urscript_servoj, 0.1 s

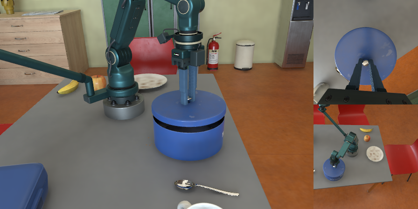R joints -10 21 88 0 70 10, 297 14 134, 0 1 -100, 0 100 1, 20. Camera 722 -458 415, -69 59 -43, 66 75 -4
servoj([-0.1792, 0.3715, 1.5378, 0.0056, 1.2290, 0.1775])
rq_move(192)

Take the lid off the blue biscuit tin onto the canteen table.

servoj([-0.1598, 0.3459, 1.4929, -0.0016, 1.3049, 0.1779])
rq_move(254)
